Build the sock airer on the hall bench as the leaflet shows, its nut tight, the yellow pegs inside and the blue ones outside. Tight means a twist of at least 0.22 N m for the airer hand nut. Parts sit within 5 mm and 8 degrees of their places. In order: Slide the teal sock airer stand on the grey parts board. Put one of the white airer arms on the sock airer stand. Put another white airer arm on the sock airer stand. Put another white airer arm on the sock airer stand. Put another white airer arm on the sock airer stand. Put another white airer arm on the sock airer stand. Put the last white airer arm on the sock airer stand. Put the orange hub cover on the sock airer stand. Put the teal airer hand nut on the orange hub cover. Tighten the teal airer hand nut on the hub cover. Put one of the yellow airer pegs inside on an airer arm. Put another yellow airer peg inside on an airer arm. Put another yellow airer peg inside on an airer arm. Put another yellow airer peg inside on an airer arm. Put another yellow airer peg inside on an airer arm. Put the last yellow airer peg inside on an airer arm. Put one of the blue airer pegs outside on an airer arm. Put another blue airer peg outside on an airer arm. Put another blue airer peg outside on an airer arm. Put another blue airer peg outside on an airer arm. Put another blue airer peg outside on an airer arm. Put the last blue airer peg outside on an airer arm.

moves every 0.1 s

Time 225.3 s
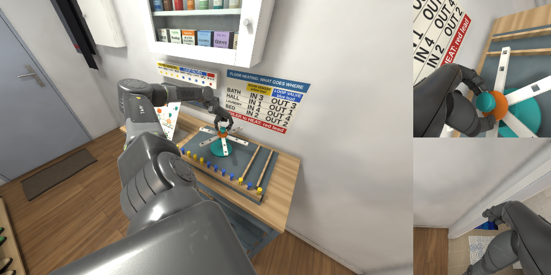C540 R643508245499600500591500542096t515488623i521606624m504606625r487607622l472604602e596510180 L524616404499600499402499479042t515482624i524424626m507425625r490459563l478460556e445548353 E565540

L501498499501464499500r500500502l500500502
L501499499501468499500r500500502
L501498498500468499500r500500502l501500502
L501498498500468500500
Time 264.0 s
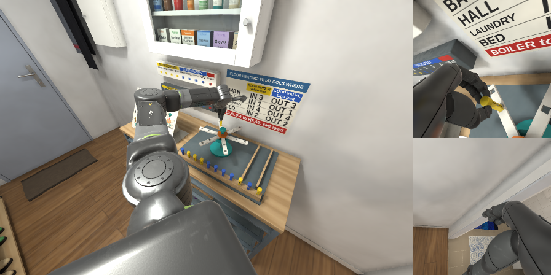C540 R643508245499600500591501542096t515488623i521606624m504606625r487607622l472604602e595510180 L523612424500600506499506400010t515465624i524439625m506442625r490457556l478458551e453556357 E565540

L500503498
L499510498
L499517499i498509497
L499522499
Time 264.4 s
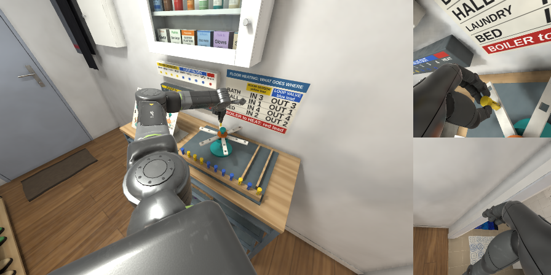C540 R643508245499600500591501542096t515488623i521606624m504606625r487607622l472604602e595510180 L523617424500600506499506400010t515465624i524439625m506442625r490457556l478458551e454557358 E565540

L500524499t502488496
L500520499t501494499i499504499m500502499
L499514498t500501500i501500500m500499500
L499506498500500500500i500499500
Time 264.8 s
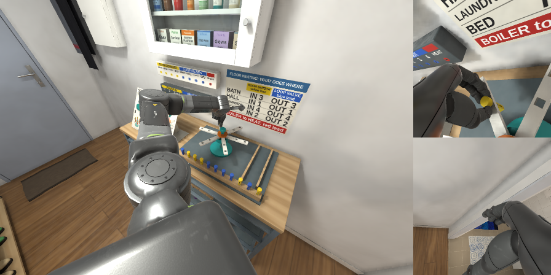C540 R643508245499600500591501542096t515488623i521606624m504606625r487607622l472604602e595510180 L523624424500600506499506400012t515466624i524438625m506441625r490457556l478458551e455558358 E565540

Lt500501500i500498500m500498500
L499497499t500503500i500498500m500498500
L499491499t500501500i500500499m500500499
L496482495500499500500t500507500i500495500m500493500r500501501l500501501
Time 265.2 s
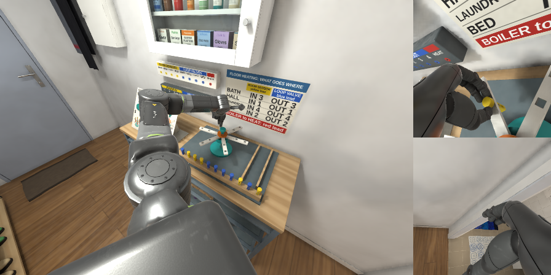C540 R643508245499600500591501542096t515488623i521606624m504606625r487607622l472604602e595510180 L523622424500600505499505400015t515468624i524436625m506440625r490457556l478458551e455557358 E565540

L490476489500498500500t500503500i500499500m500496500r500503503l500500503
L477478477499495500500t500506500i499496500m500494500r500502506l500501504
L463487464499492500500t500502500i499501500m500499500l501502506
Re500499501 L451495453498489500500t500504500i500498500m500497500r500500503e452502475
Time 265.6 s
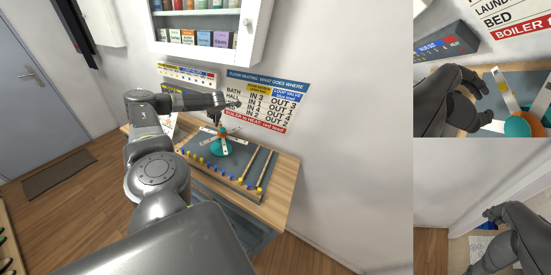C540 R643508245499600500591501542096t515488623i521606624m504606625r487607622l472604602e595510180 L513616415500600505506505400025t515473624i524433625m506434625r490460562l478460556e446556354 E565540

L444499447498488499500t500501500i500500501r500500502l500501502e447504468
L443503445498487499500t500503500i500498500m500497500r500500502l500500502e449505464
L442509445498487500500t500501500i500499500m500499500r500500502e451501460
L445523447497488501500t500502500i500498500m500498500r500500502e459500461
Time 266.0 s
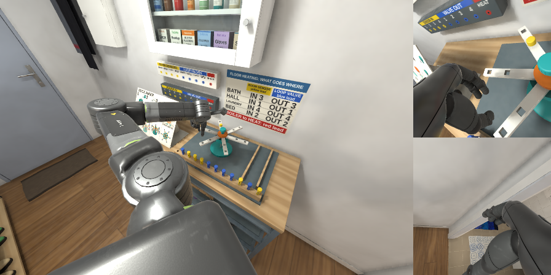C540 R643508245499600500591501542096t515488623i521606624m504606625r487607622l472604602e596510180 L491618395500600503523503403029t515475624i524431625m506431625r490460564l478460559e427558341 E565540

L449537450497489500500r500500502e466498465
Re500501502 L460541460497491500500r500500502l501501501e477499473
L473533473498494500500
L487519487499497500500
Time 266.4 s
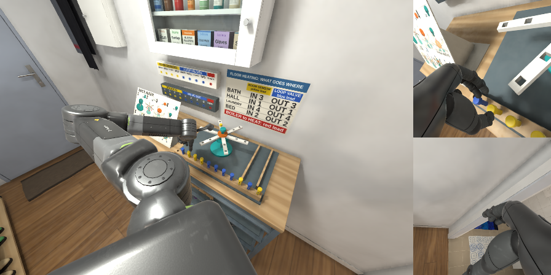C540 R643507245500600500591500542096t515488623i521606624m504606625r487607622l472604602e596510181 L477632382501600500533500406031t515476624i524430626m506430625r490460566l479461560e416557331 E565540

L495509494
hold
hold
hold
hold
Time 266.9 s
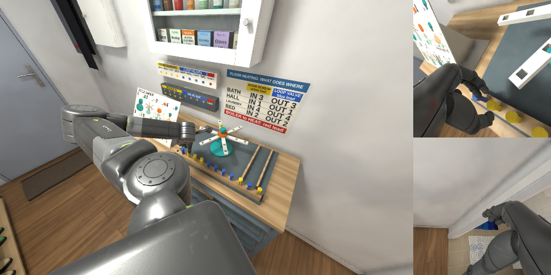C540 R643508245500600500591500542096t515488623i521606624m504606625r487607622l472604602e596510181 L476633381500600500534500406031t515476624i524430626m506430625r490460566l479461560e416557330 E565540

L500501500
L500505500
L500510499
L500513499
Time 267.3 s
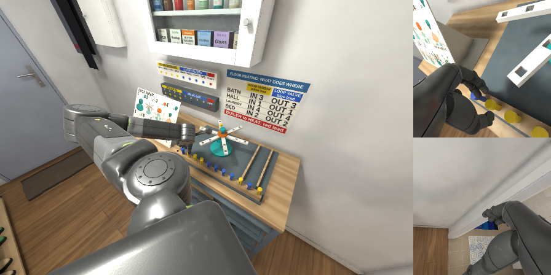C540 R643508245500600500591500542096t515488623i521606624m504606625r487607622l472604602e596510181 L476636381500600500534500406031t515476624i524430626m506430625r490460566l479461560e416557330 E565540

L500511499
L500508499t500498500i500503500m500502500
Lt500496500i500506500m500505500
hold
